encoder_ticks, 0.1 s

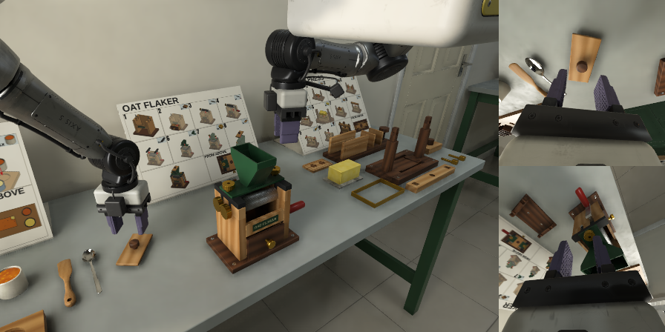R joints 47 24 -86 127 -130 100 31, 286 -36 1110, 0 0 -100, -91 41 0, 36. L joints 69 43 -128 91 -116 40 -150, 412 298 927, 0 0 -100, -59 -81 0, 47. Torso joints 704. Base. Camera -189 381 1349, 74 -50 -45, -56 -83 -1
2588,2326,1065,3488,569,3189,2406,36,2830,2532,590,3084,729,2508,345,47,704,0,0,2048

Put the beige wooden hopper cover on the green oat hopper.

2619,2395,1076,3550,609,3185,2334,48,2818,2524,591,3065,731,2499,341,43,703,0,0,2048
